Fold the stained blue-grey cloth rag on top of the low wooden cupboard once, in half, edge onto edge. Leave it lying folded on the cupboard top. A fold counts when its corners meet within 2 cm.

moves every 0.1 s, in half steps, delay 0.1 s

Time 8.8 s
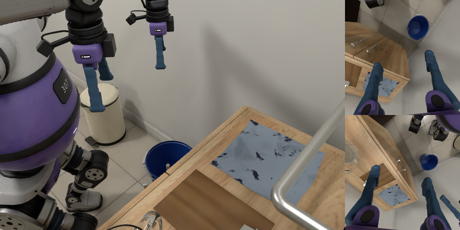C541 R461591374500600500498500600100e409530313 L489612449500600500497500600100e457565522

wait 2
R501498496500504500500
R501498488501508498500
R503496480501514496500
R505496474501520496500
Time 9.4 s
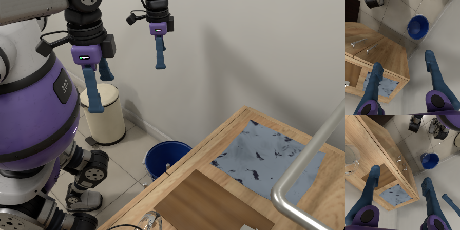C541 R461590372501600501502499600100e408530312 L489612449500600500497500600100e457565522

R505494468502524497500e474506485
R504494462504530495500e466508481
R503494457505536494500e462514478
R503494451505538494500e460518476
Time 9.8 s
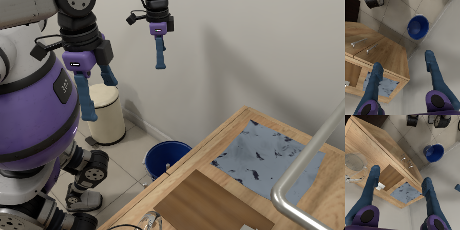C541 R462589364506600503527495596100e400533307 L489612449500600500497500600100e457565522

R502496448508542493500e458524472
R501500447509546495500e457528471
R497504445511548496500e457536471
R498506448515550497500e458544470
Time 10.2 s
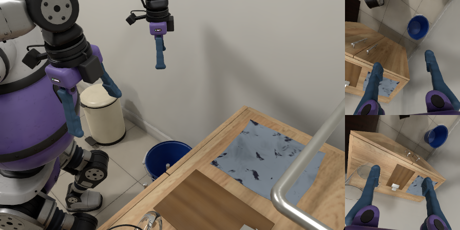C541 R462589352512599508557487581100e391540301 L488612449500600500497500600100e457565522

R497512452517552498500e462550470
R496518456518554499500e467556471
R500524462520552500500e473560473
R502528471523550503500
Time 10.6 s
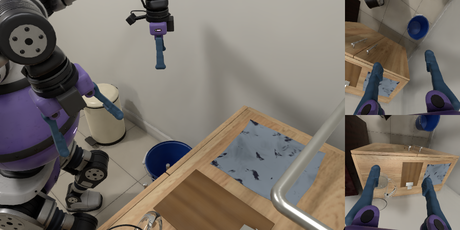C541 R462592343517597516581477554100e385550296 L489612449500600500497500600100e457565522

R504532482523550506500
R508536493522546507500e499570482
R512538507524544508500e512578484
R516538518525540510500e521574489
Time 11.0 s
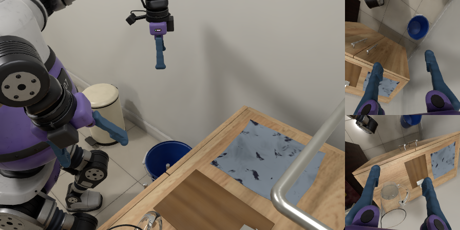C541 R463599340521594527595474516100e382565291 L488612449500600500497500600100e457565522

R519536530523536513500e532568495
R522532543522534514500e546564500
R525530552519530515500e553558503 Le499500502
R528524562516526515500e561548507
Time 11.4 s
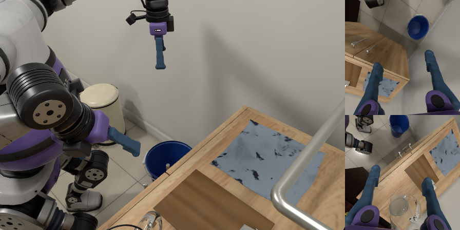C541 R468607348520590538598485485100e389581289 L489612449500600500497500600100e457565522

R529516571512524514500e573536514
R526514574509522515500e570524517
R523508574505520514500e572512521
R519506576500520513500e574502525
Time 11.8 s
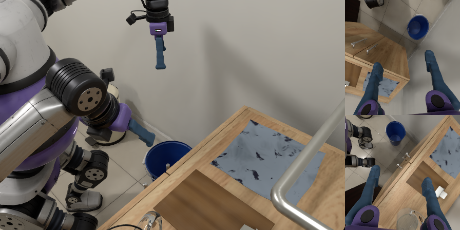C541 R474610363517589542594498467100e404589292 L489612449500600500497500600100e457565522

R516502574497518510500e575492531
R514498569494516508500e567480527
R512498565491516505500e565474530
R510496559488518503500e561466532
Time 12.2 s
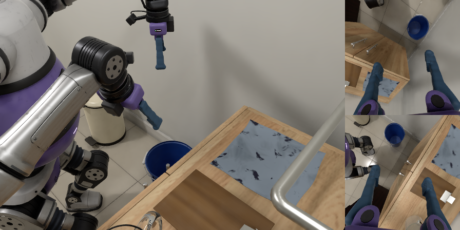C541 R477611379515592536589503455100e421588299 L488612449500600500497500600100e457565522

R508496552487518500500e553458533 Le501498498
R507496543487518497500e544458532
R508494539487516497500e540450534
R507494531485516496500e536450536
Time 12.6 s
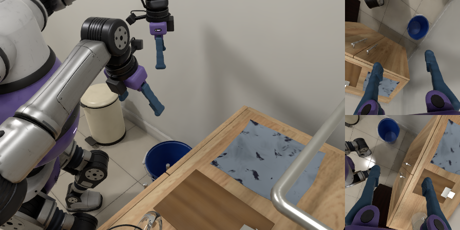C541 R479610390519595524582498443100e433579307 L489612449500600500497500600100e457565522

R506494525485516493500e530454533
R506496518486516492500e522454530
R506496512488514493500e516458525
R505494509491514493500e512462524
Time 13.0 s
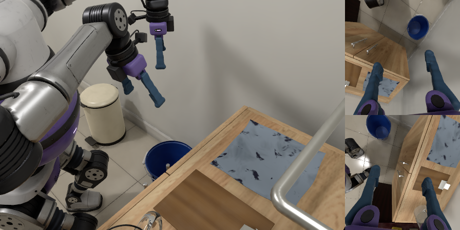C541 R481609395526596509573486433100e441566315 L489612449500600500497500600100e457565522

R507494508491512493500e510464523
R506496505492510494500e508472519
R504496501494508495500e505478514
R503498500495506496500
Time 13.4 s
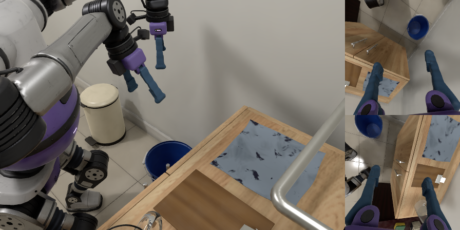C541 R482608397531595501567479429100e442561319 L489612449500600500497500600100e457565522

R502498501498502496500
hold
R500498500498500499500
hold
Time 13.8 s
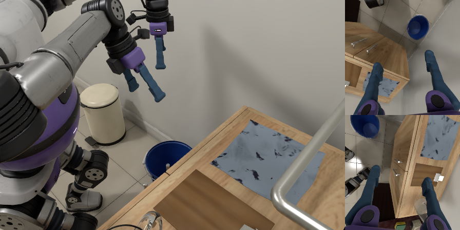C541 R482607397533594499565476428100e443559320 L489612449500600500497500600100e457565522

hold
R503502500502502501500 L503500500498496499500
R523510500503514500500 L517506501494480495500
R547518501504526501500e517502521 L535512504486460492500
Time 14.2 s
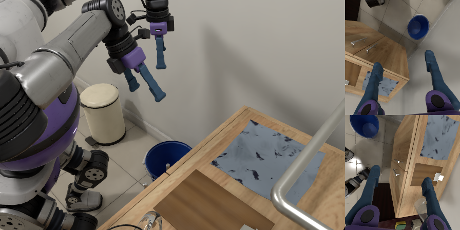C541 R484608397533594498562477425100e443559321 L490612449502600498491502600100e457565523

R572530503506540499500e527506531 L554518509477436490500
R587538502508550496500e533514539 L568522510470420489500
R592544503509554495500e537520544 L574526509463416492500
R592548503509556495500e536524546 L572530508459416494500
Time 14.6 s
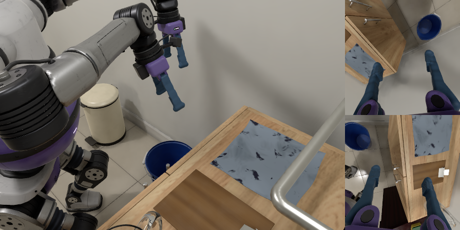C541 R499615397532594493537480409100e448561327 L502616450513598484447520582100e456568528

R592550503509556495500e536528551 L569530509456416498500
R590552502509556492500e535530555 L568532510455418503500
R587556502509554489500 L568532510451422507500
R587560502509554489500 L567534509446424511500
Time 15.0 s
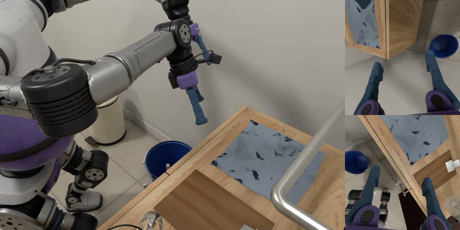C541 R521628398531594484490487401100e458569341 L519624453530588464409538517100e454579537

R584560502509554489500 L565536508442428513500
R582562503507554488500 L565538508442430516500
R573558501507548488500 L558534507445440518500
R562550502507542488500 L549530508449450516500
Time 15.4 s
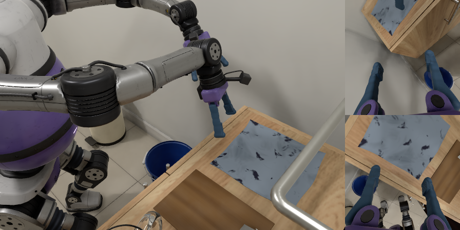C541 R537640398530593478455493411100e463576353 L532631455542575450411524461100e452588540

R547538501506532489500 L536524506459462514500
R532528502503522492500 L525516504471476511500
R518516499502512494500 L514508501485488506500
R509508502500506497500 L506504499493494502500
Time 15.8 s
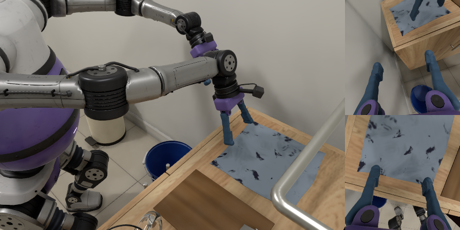C541 R546647399530592474437499423100e465583366 L539636456549565442423501437100e451597540

hold
hold
hold
hold
R500514500
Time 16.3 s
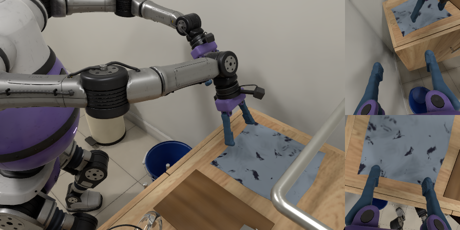C541 R547648399530592474435500424100e465584368 L539636456549564442424500435100e451598540

R500530503
R500538503
R500538500
R500532500
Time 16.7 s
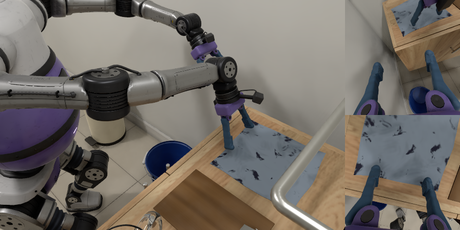C541 R547653399530592474435499424100e465587370 L539636456549564442424500435100e451598540

R499526502
R496514502501498498500
R489514501500494500500 L503502500
R482514504502490501500
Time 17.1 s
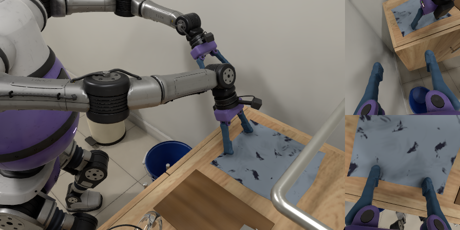C541 R547657399532591474436500423100e465589370 L539636456550564442424500435100e451598540

R476514504502488501500
R476514502502490501500
R480514502502492501500
R486514502502494501500
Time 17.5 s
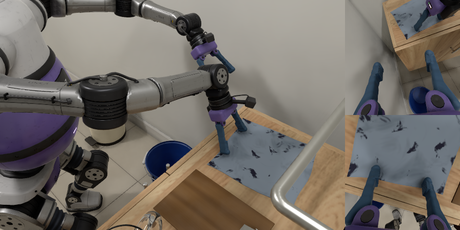C541 R543657400534591476442500418100e464588363 L539636456549564442424500435100e451598540

R490512500502496501497
R494500495500498500496
R491484488500496497490 L502502497500500500483
R482464468494488488490 L512506479
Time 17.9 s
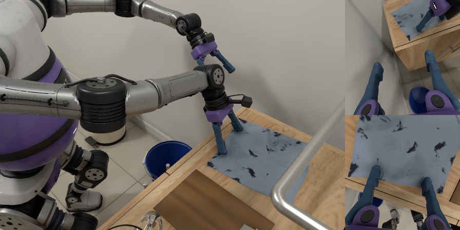C541 R541657400535591477445500416096e464587360 L539636456549564442424500435100e451598540

R468450450489482479460 L520510458500500500460
R460456438488480476460 L530516435500500500472
R458468434488478476460e461462404 L539520424500498500467
R460480441489480479481 L541522418
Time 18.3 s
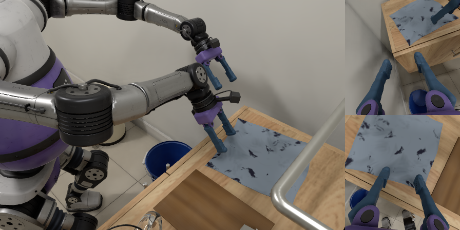C541 R535648390550584477456501410047e460579343 L544638447549564441423500436056e455599530

R464488449491484483500 L540520420
R474496462493488487500 L535518429
R483502474495492491500 L531516441
R493502487 L523512457
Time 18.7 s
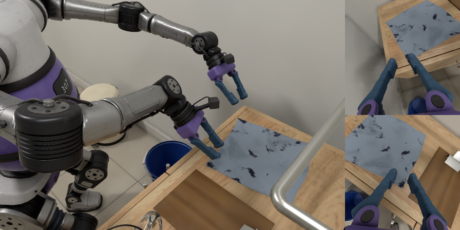C541 R527645378565573479469500405028e451576326 L553643429549565442424499435028e460601503

R497502495 L515508471
R498502499500500500500 L510504485
L503502492
hold
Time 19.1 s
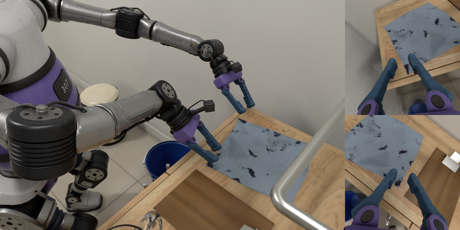C541 R526645377566572479470500405028e450576325 L556645423549564442424500435028e459601495

hold
hold
R501516498 L501518498502500501500
R501532496500498500500 L500534497503498502500
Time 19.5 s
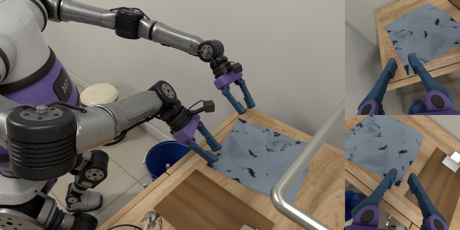C541 R526646377566572479469500405028e450576325 L556645423550564442424500435028e459601495

R501540496 L498540496503498502500
R501538498500498500500 L498538499503498502500
R500534500e505510507 L500534500
R500530500 L500528500
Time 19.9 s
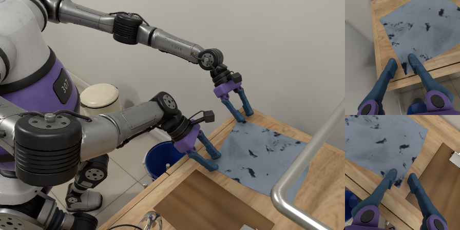C541 R526655376566573480471500404028e451581326 L556654422549567444425500434028e458604488

R503514505 L495516496
R501512511499500502473 L492510494501500498472
R505514514 L492510491
R503514512 L489512491502500501500
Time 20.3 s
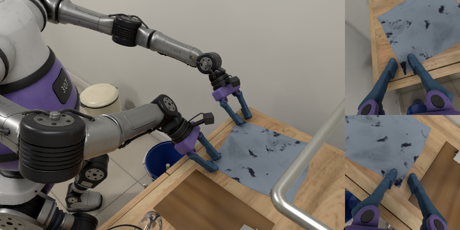C541 R527656379567572480471501404013e453581328 L554656421550566444425500434006e458605489

R501512506
L499510502
hold
hold
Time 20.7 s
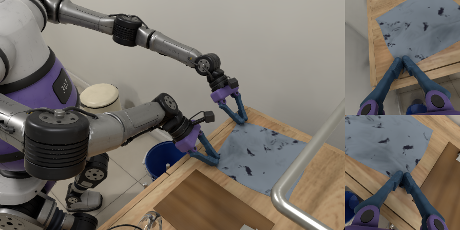C541 R527656380567572480471500404000e453582329 L554656420550566444425500434001e458605490

hold
hold
hold
hold
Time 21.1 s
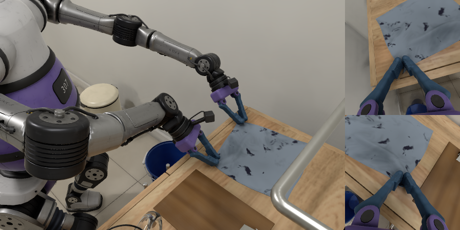C541 R527656380567572480471500404000e453582329 L554656420550566444425500434001e458605490

hold
hold
hold
hold
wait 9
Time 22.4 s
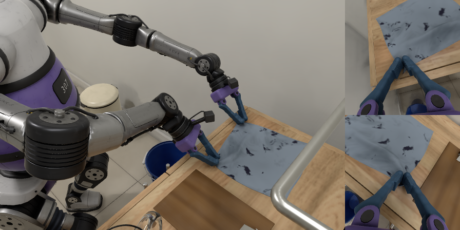C541 R527656380567572480471500404001e453582329 L554656420550566444425500434001e458605490

hold
hold
hold
hold
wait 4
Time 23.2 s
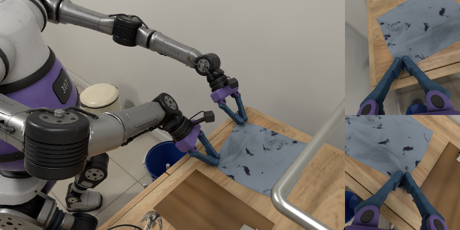C541 R527656380567572480471500404001e453582329 L554656420550566444425500434001e458605490

hold
hold
hold
hold
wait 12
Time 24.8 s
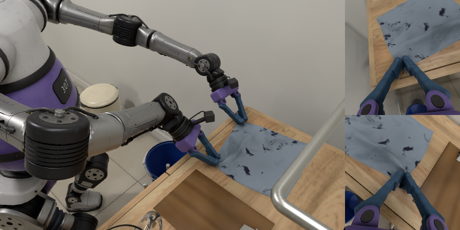C541 R527656380567572480471500404001e453582329 L554656420550566444425500434001e458605490

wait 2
R490492503499504502500 L495490506502504501500
R480470510499508502500 L489470511502508501500
R473442522500508500500 L482442516500508500500
R466424527500508500500e501458506 L475424519500508500500
